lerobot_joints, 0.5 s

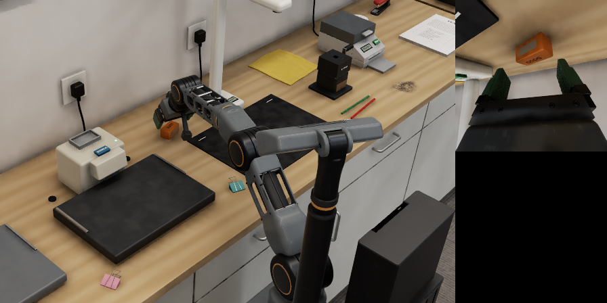R joints 17 45 54 -3 47 2, 715 -215 60, 52 -21 -83, 31 95 -4, 86. Torso joints 325. Camera -565 1057 1245, 52 -62 -58, -74 -67 6
{"j1.pos": 17.5, "j2.pos": 45.1, "j3.pos": 54.1, "j4.pos": -3.3, "j5.pos": 47.2, "j6.pos": 1.5, "grip.pos": 91, "t1.pos": 324.9}

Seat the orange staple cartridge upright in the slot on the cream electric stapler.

{"j1.pos": 21.6, "j2.pos": 48.5, "j3.pos": 47.7, "j4.pos": 13.5, "j5.pos": 56.6, "j6.pos": -29.7, "grip.pos": 91, "t1.pos": 324.8}
